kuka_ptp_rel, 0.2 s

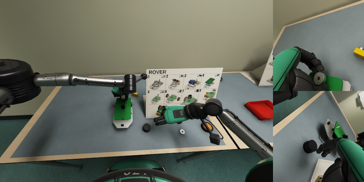R joints -12 49 -2 135 75 -70 -66, 319 -163 882, 27 6 -96, -6 100 5, 80, tips 15 -1 124, 24 94 125, 6 94 126, -10 40 66, -21 39 60. L joints 91 25 -105 105 51 -94 124, 478 67 897, 0 -2 -100, -77 -64 1, 27, tips 16 -26 124, 24 -68 126, 7 -68 125, -10 -43 57, -22 -42 51. Torso joints 287. Base. Head -2 42. Camera 118 -3 1341, 68 -2 -73, -3 -100 0

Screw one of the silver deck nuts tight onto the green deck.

R: PTP_REL {A1 -0.02, A2 0.00, A3 0.00, A4 0.06, A5 -0.04, A6 0.00, A7 0.05}
L: PTP_REL {A1 -0.32, A2 -0.78, A3 0.46, A4 -1.03, A5 0.72, A6 -1.37, A7 1.05}
L: GRIP(26.0)
